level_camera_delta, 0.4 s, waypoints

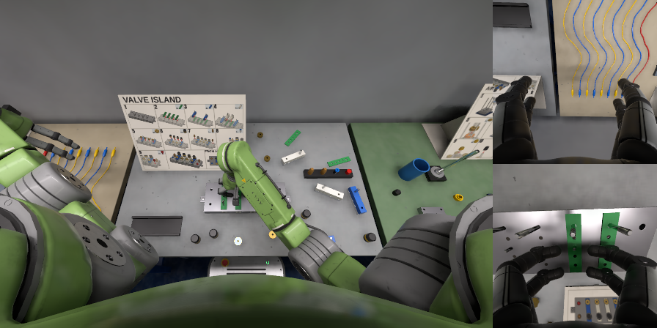R -28 706 260, 0 100 0, -100 0 0, 35, tips 18 -26 132, 18 25 131, -18 24 131, -18 -25 131. L -573 498 305, 0 100 0, -100 0 0, 126, tips 18 74 147, 18 -74 147, -18 -74 147, -18 74 147. Base. Head 0 62. Camera 750, 0 88 47, 100 0 0

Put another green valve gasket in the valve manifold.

R530460530501464500501t500501499i500500500m500500500r500500500 L500501501500499500500 B500500500 E500500
